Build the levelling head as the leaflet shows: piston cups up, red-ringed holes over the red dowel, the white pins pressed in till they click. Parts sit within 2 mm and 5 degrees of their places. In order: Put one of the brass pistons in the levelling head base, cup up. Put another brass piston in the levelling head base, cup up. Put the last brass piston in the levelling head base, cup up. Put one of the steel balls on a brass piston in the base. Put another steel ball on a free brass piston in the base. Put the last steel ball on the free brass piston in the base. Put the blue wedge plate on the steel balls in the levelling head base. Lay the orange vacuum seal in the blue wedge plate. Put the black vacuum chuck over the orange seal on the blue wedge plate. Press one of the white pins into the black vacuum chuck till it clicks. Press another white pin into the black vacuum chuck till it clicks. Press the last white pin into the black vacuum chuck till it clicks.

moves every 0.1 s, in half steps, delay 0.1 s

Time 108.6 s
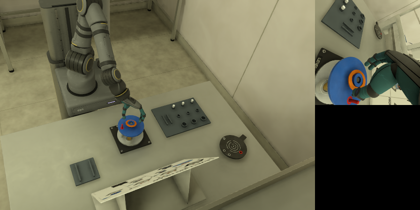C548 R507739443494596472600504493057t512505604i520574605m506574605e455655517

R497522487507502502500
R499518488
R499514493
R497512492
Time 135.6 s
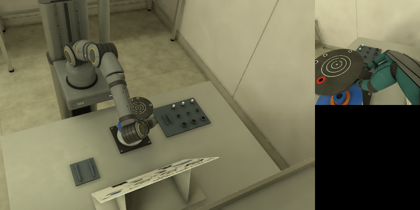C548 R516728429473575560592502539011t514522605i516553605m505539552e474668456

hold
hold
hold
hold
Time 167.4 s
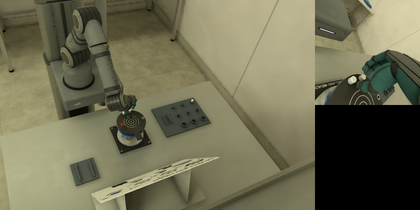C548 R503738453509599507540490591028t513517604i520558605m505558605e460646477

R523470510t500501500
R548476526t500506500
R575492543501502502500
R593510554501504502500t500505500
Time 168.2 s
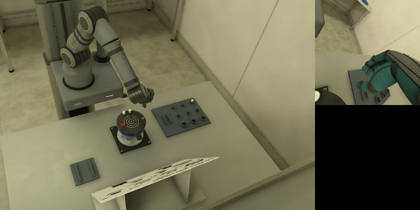C548 R524737465507599508543490590024t513521604i520558605m505558605e466647479

R607528555500510503500
R606532554500510503500
R605532555500510500500
R605530555500508500500
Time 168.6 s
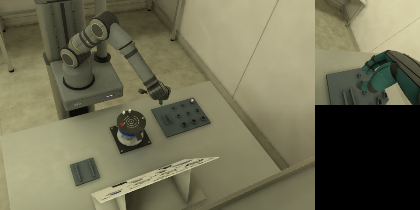C548 R543742475505600507548491587024t513521604i520558605m505557605e476653480

R603528554500508500500
R603528554498508501500
R600528553500508500500
R596528554500508500500
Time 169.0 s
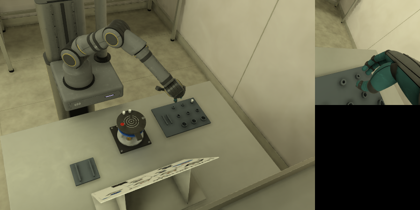C548 R562748485504600507552492585024t513521604i520558605m505557605e487662482

R583526547
R568524538500504500500
R547522524
R530522515
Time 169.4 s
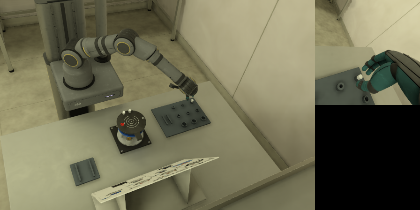C548 R578753494503600507555492583024t513521604i520558605m505557605e496674486

R515514506
hold
hold
R499500498
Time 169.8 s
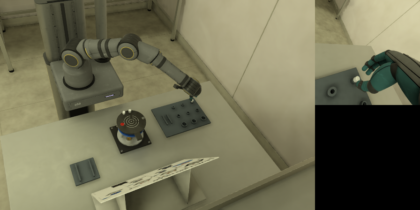C548 R582756496504600507555492583024t513521604i520558605m505557605e499679487

hold
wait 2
R497508500m500501500
R498516501
R498520501
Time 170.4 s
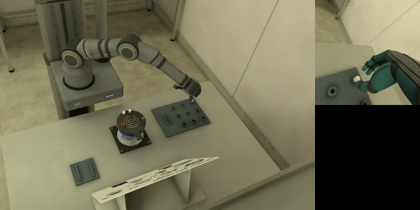C548 R582757497504600507555492583025t513521604i520558605m505558605e499680487

R500520500
R500518500
R499516498
hold
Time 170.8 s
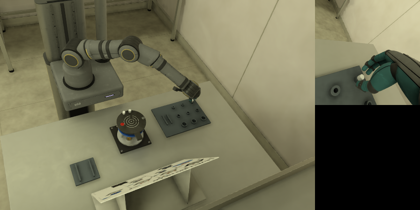C548 R582760497504600507555492583025t513521604i520558605m505558605e500682487

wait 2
Rt499503500i500498500m500497500
R498498501t499505500i500496500m500495500
Ri500496500
Rt500505500i500496500m500495500
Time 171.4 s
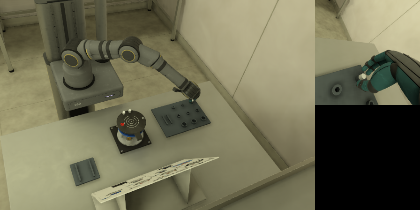C548 R582761497504600507555492583019t513524605i520555605m505555605e500682487

R500498500t500504500i500496500m500495500
Rt500504500i500496500m500495500
Rt500504500i500495500m500495500
Rt500505500i500495500m500495500
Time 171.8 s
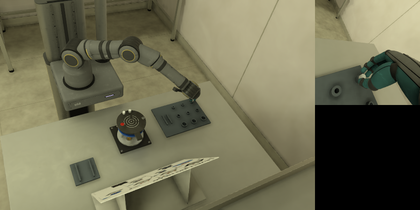C548 R582761497504600507555492583010t513528605i520551605m505550605e500682487

Rt500499500i500495500m500495500
Ri500495500m500500499
Rt500506498i499499499m500498499
Rt501513496i499499498m500497498
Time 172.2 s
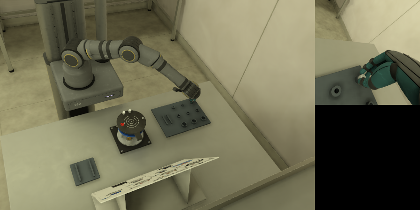C548 R582761497504600507555492583007t513527605i521546606m506547605e500682487

Rt501515495i499498498m500495498
Rt501511497m499496498
Rt501509498
Rm499495498
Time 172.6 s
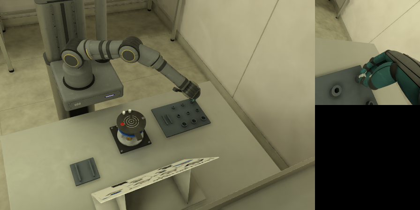C548 R582761497504600507555492583004t513530604i520548605m505547605e500682487

Rt501509497i499496499
R499496498
R499494498
R499484498
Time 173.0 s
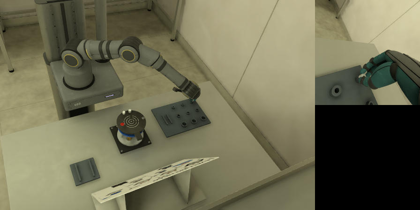C548 R582761497504600507555492583004t513530604i520548605m505547605e500682487

R495472497
R483458485
R468450472500502500500e473448485
R444454452500504500500
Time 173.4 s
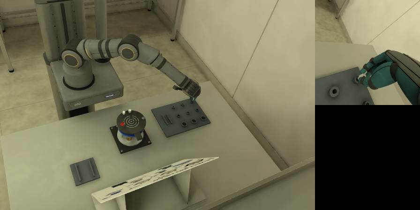C548 R581757496504600507555492583004t513530604i520548605m505547605e499679487

R423464438500506500500t500510497i499495498
R410472428500506500500t500511497
R405474425500506500500t500512496i499494498m500494497
R404472423500506500500
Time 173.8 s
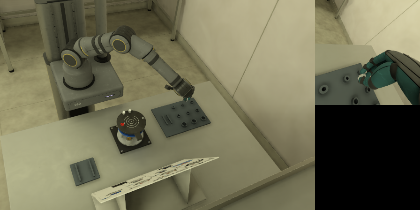C548 R570750487505600507558492581004t513531604i520547605m505547605e491667482

R404470423501508502500
R405468422501508502500
R407468421501510502500
R403466421500508503500
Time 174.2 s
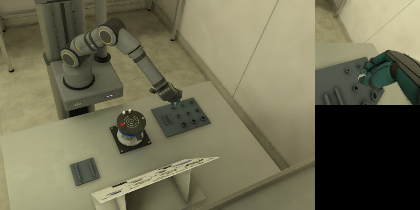C548 R553745473505600506562492578004t513531604i521547605m505547605e480657479

R401466423500508503500
R401466426501508502500
R406468426500508500500
R416472432500506500500
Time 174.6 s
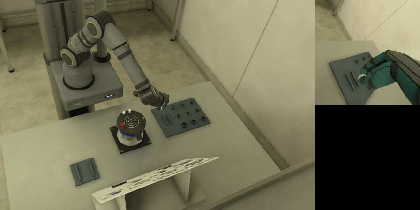C548 R534738458505600506567492574003t513531604i521547605m505547605e468649478

R429476439501504502500
R442484452501504502500
R455490462
R467500475
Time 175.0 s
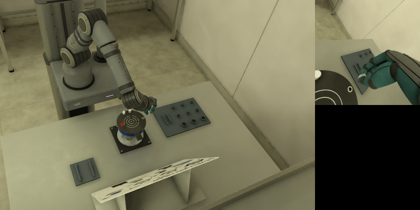C548 R522735449506600506569492572003t513531604i521547605m505547605e464648477

R478504482
R490506490
hold
hold
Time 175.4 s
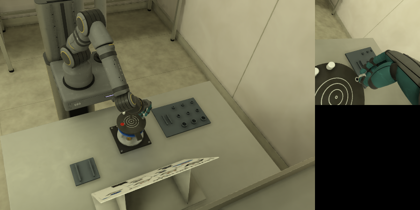C548 R518735445505600506569492572003t513531604i521547605m505547605e463648475

hold
R500502500
R500504500
R500506503
hold
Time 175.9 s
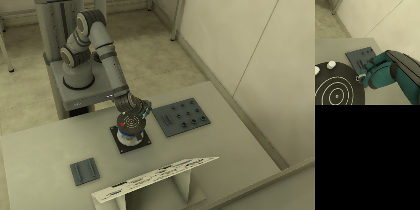C548 R518736445505600506569492572003t513531604i521547605m505547605e464648475

R498504501
R498504501
R497506500
R497508500
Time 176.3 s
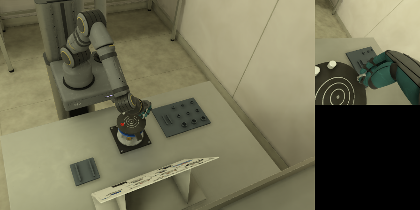C548 R518736446505600506569492572003t513531604i521547605m505547605e464648475

hold
hold
hold
hold
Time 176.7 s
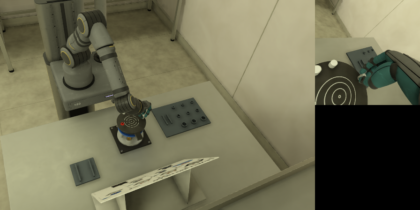C548 R518737446505600506569492572003t513531604i521547605m505547605e464648475

R499502498499500506500
R500504500497500510500
R500508500496500511500
R501510502494500512500
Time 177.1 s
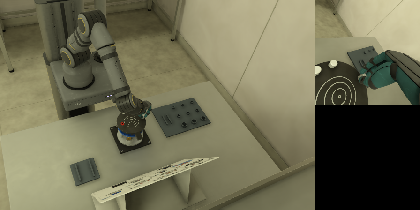C548 R518737446502600505569495572003t513531604i521547605m505547605e464648475

R500512500
R498512501498500507500
R497512500
R497510500
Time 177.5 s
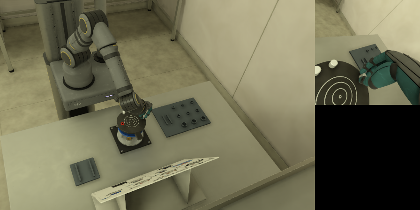C548 R518739446497600503569500572003t513531604i521547605m505547605e466649476

R496504498502500496500
R496498495504500489500
R495494494508500484500t500511496i498494497
R495492494508500484500
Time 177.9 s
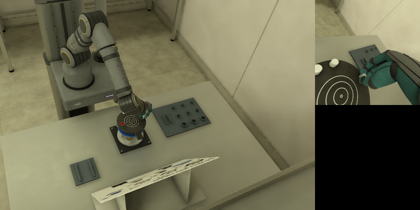C548 R518739446501600504569496572003t513531604i521547605m505547605e465649475

hold
R498498497503500495500
hold
hold
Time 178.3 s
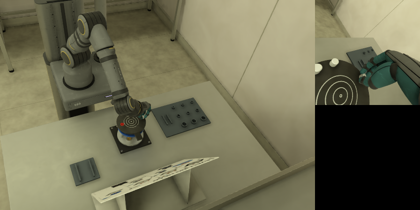C548 R518738445507599508569490572004t513531604i520547605m505547605e464649474

hold
Rt500506498i499497499m500497499
Rt500501500i500500501m500499500
Rt500499500i500501500m500501500
Rt500498500i500501500m500502500
Rt500498499i500502499m500502499
Rt500497500i500503500m500503500
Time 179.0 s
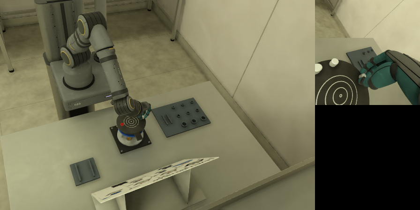C548 R518738445507599508569489572007t513529605i520549605m505549605e464649474

Rt500492500i500509500m500510500
Ri500509500m500509500
Rt500495500i500505500m500506500
hold
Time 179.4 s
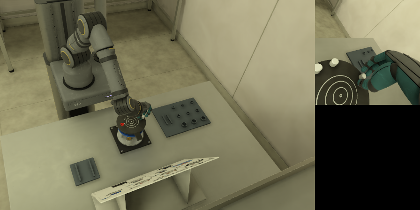C548 R518738445507599508569489572022t512522604i520557605m505557605e464649474

Rt500499500
hold
R499494498
R499484498
R499464498i500501500
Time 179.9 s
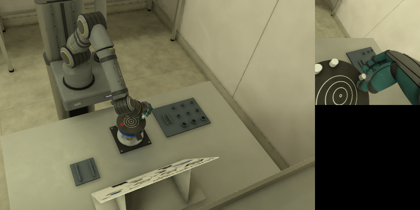C548 R518738445507599508569489572024t512521604i520557605m505558605e464649474

R503442500
R507422499
R514406499
R518406496
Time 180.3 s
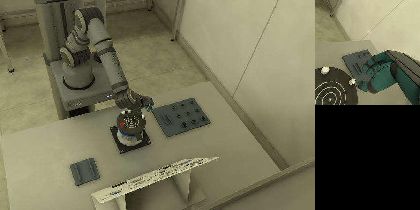C548 R518727445507599508569490572024t512521604i520558605m505558605e462646477

R517420492
R512446493
hold
hold
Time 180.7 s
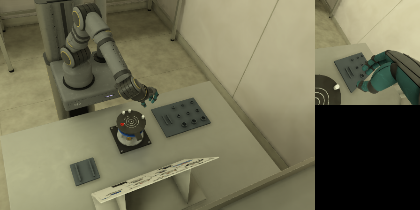C548 R521714445507599508569490572024t512521604i520558605m505558605e459645480

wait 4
R500500497
hold
hold
hold
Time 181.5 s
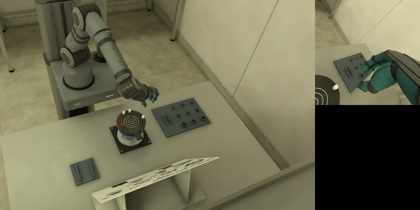C548 R522714444507599508569489572024t512521604i520558605m505558605e459645479

hold
hold
hold
hold
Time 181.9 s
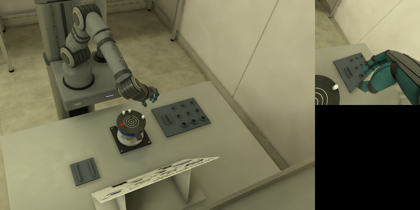C548 R522714444507599508569489572024t512521604i520558605m505558605e459645479

hold
hold
hold
hold
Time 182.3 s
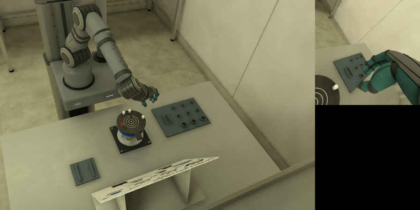C548 R522714444507599508569489572024t512521604i520558605m505558605e459645479

done
